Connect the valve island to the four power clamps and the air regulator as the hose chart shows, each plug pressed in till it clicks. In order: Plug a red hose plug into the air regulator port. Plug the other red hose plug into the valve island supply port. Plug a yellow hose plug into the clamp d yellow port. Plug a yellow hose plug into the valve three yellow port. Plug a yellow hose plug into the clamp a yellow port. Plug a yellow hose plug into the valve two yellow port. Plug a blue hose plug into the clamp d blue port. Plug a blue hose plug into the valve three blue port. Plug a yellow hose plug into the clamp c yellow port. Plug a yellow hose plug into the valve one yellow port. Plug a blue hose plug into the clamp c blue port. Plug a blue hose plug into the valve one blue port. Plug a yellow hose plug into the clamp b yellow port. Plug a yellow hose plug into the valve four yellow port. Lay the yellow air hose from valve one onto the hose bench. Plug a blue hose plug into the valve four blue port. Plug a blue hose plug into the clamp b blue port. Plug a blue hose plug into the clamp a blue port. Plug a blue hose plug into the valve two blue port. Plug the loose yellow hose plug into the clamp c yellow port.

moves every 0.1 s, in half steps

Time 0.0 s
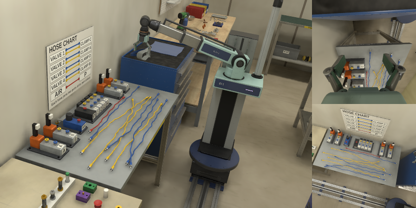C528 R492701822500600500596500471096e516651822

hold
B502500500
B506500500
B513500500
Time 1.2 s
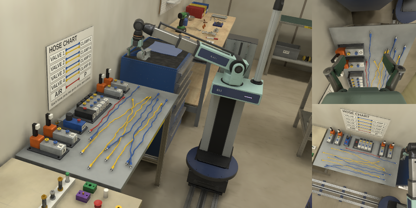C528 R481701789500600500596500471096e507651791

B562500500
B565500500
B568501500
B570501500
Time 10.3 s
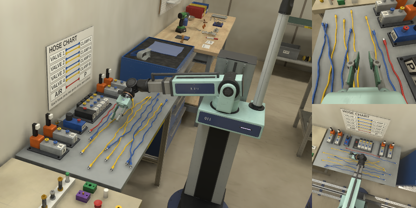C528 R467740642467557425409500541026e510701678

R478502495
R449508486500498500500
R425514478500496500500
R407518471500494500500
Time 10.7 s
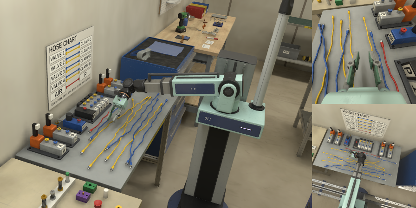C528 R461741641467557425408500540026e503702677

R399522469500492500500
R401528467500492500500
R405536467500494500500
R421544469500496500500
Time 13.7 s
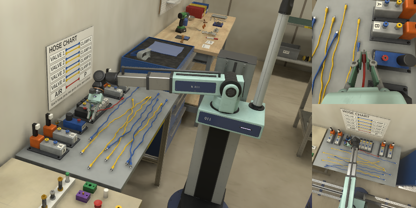C528 R436733630494576435400500510011e464688664

R506442490542458501500
R508448490542458503500
R510454488540458505500
R514460488540458507500
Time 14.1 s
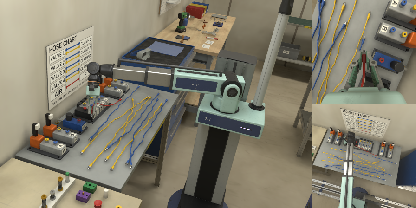C528 R437724629506589455401500485011e458673653

R516464487540458509500
R518468487540458511500
R518472489541458515500
R518476489539456517500
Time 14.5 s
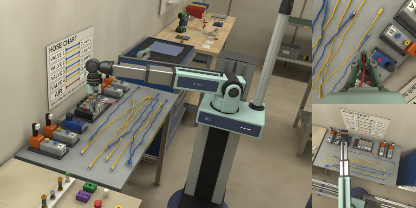C528 R440719627509597479408500462011e460665640

R516480489537456519500
R512484492535458521500
R510490494535458523500
R502494496533458527500
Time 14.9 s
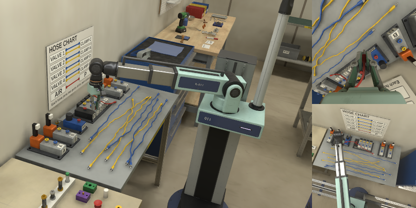C528 R442716625500600500420500440011e467661628

R496500498531458529500
R486506502529458531500
R476512507527458531500
R464518511525458533500
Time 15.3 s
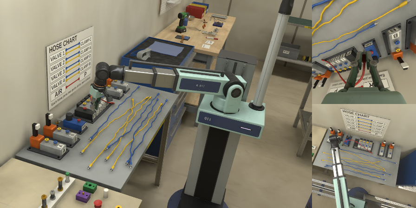C528 R440717625481597515437500422011e476663621

R452522516523458535500
R439526520521458535500
R431530522519460535500
R429538522515464534500
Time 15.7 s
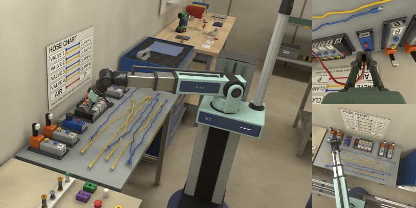C528 R431721628458589520457500410011e479671621

R435546522511470530500
R452550516507480520500
R472550509504488512500
R488538504
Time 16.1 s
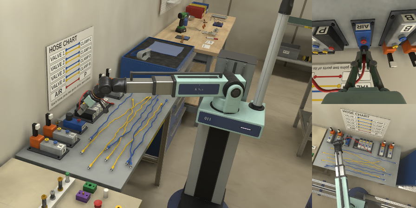C528 R422729631444581517470500405011e478681625

R496524502
hold
R500504500
hold
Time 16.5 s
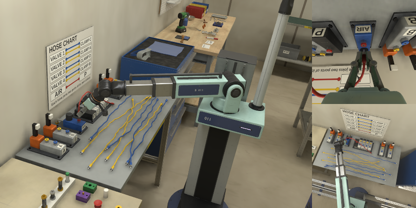C528 R422732631444581517471500404011e478684625

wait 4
R500502500
R500504500
R502510500
R502516500
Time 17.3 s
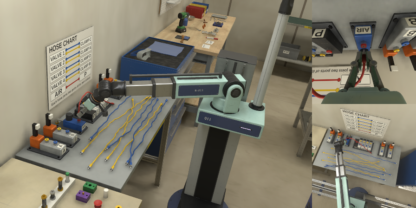C528 R422733631444581517471500404011e478684625

R502522500
R500524500
R500524502500500498500
R500524500
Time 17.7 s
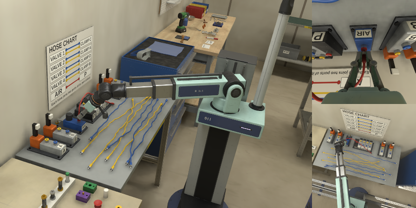C528 R422736631443581517471500404011e479687625

R498528500498500496500
R498530500498500494500
R498532500
hold
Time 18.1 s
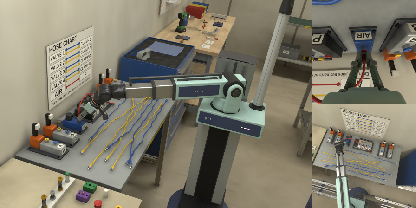C528 R422737631443581517471500404011e478689625

R498524500
hold
R498516500
R500510500500502496500
R500504500
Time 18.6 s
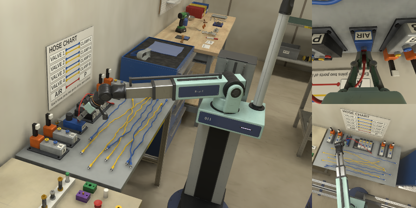C528 R422737631443581517471500404011e479689625

R500500500500500498500
R500498500
R500498500500500500500
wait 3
R500498500500500500510
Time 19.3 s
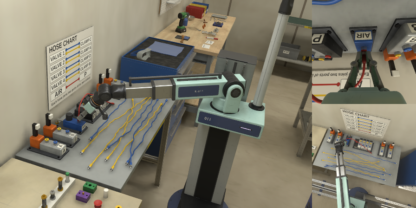C528 R422737631444581517471500404011e479688625

R500498500500500500508
hold
hold
hold
R500498500
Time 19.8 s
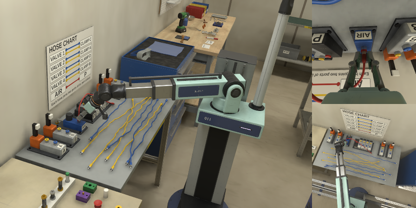C528 R422737631444581517471500404019e478688625

R500496500500500498500
hold
hold
R500500500498500498500
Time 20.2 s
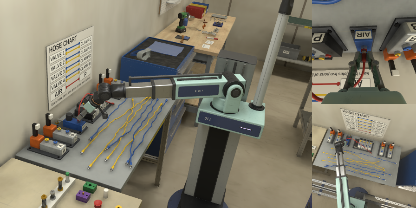C528 R422736631445581517471500404019e478687625

hold
hold
hold
hold
R500500500500500500481
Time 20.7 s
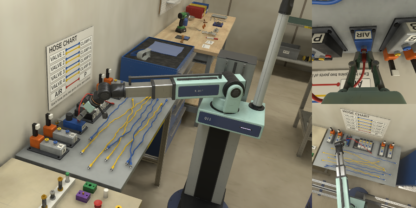C528 R422736631445582516471500404019e478687626

hold
hold
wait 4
R500502500500500498500
R500508500
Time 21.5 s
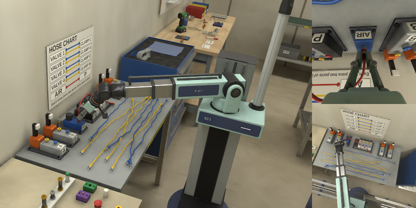C528 R422736631445582516471500404011e478687626

R500512502
R500518502500500496500
R498522502
R498524500
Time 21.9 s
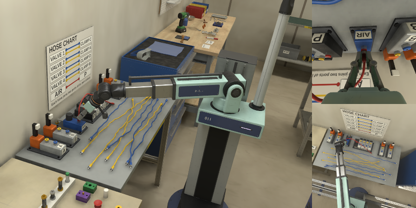C528 R422737631445582516471500404011e478688626

hold
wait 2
R498518502
R500510502500500496500
R500504500
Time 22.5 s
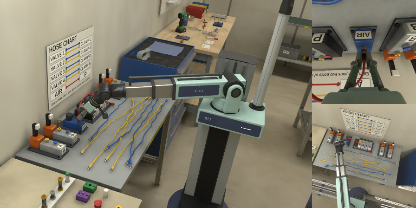C528 R422737631445582517471500404011e478688626

R500500500500502498500
R500498500
hold
R500498500500500500500
hold
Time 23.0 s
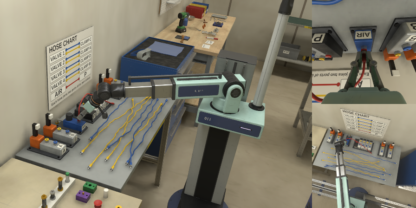C528 R422736631445582517471500404011e478687625

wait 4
R500496502
hold
hold
R502496502500500502515
hold
hold
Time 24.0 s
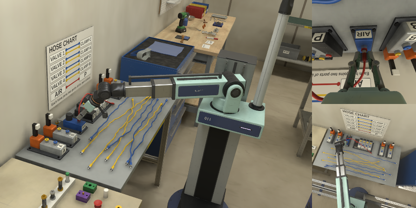C528 R422736632445582516471500404026e478687626

hold
R502500498
R506494498
R518474493500498498500
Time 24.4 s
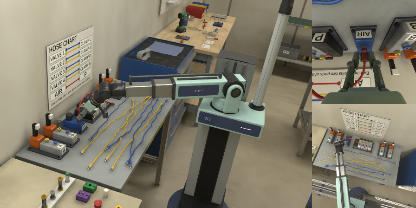C528 R423735631445582517471500404026e478687626

R536448489500496496500
R556420486498492490500
R576398485495488484500
R590390491495480476500
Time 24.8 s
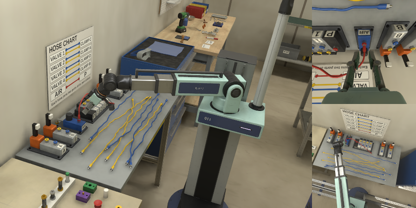C528 R432722629449585513476500403026e484676626

R602394501495472468500
R607412516495466462500
R603436535495464458500
R590462553496462454500
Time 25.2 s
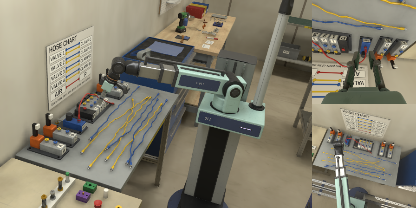C528 R449708632467594503494501400026e492659632

R572482570498462454500
R549494584502460452500
R527500599504462454500
R506504608506462454500
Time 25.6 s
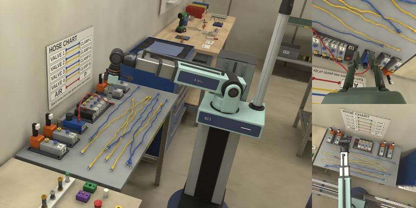C528 R457706646492600499516500401026e488653645

R490506614510462454500
R480512615512462454500
R474518613515460455500
R476530607519462457500
